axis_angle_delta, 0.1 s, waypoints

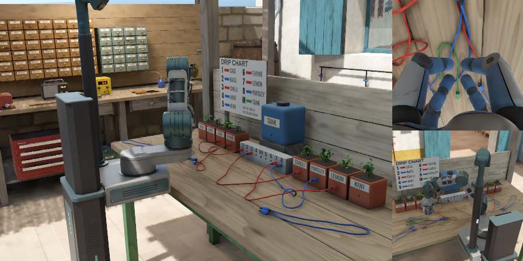R 439 352 955, 1 4 -100, -65 76 2, 23, tips 0 -21 157, 21 0 157, 0 21 157, -21 0 158. Base. Camera -435 -1427 1466, 45 86 -24, 88 -48 -3

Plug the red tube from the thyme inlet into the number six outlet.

position: -3.0 2.1 0.6; rotation: -0.06 0.01 1.00 18.5; gripper: 2.4; thumb: 0.0 -0.1 0.0; index: 0.0 0.0 0.0; middle: 0.0 0.0 0.0; ring: -0.1 0.0 -0.1
base: 0.0 0.0 0.0
